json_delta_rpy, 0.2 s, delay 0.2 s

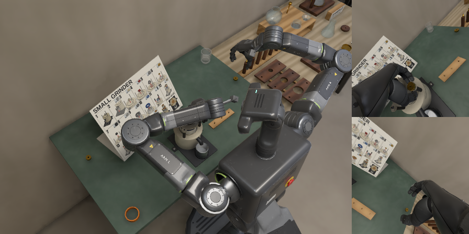R 409 -321 1091, 0 0 -100, 100 8 0, 60, tips 15 9 125, 24 84 126, 6 84 126, -10 40 66, -21 39 60. L 359 -46 981, 0 0 -100, -97 23 0, 28, tips 15 -25 124, 23 -68 125, 6 -69 125, -10 -42 63, -22 -40 57. Base. Camera -160 529 2078, 44 -37 -82, -65 -76 -1

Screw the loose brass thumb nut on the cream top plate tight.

{"right": {"position": {"x": 0.1, "y": 0.8, "z": 0.2}}, "left": {"position": {"x": 0.0, "y": 0.5, "z": 0.0}, "grip": 0.29, "index": {"index_x": -0.9, "index_y": 1.6, "index_z": 0.0}, "middle": {"middle_x": -0.1, "middle_y": 1.7, "middle_z": 0.1}, "ring": {"ring_x": 0.0, "ring_y": 0.9, "ring_z": 1.3}, "little": {"little_x": 0.4, "little_y": 0.8, "little_z": 1.7}}}
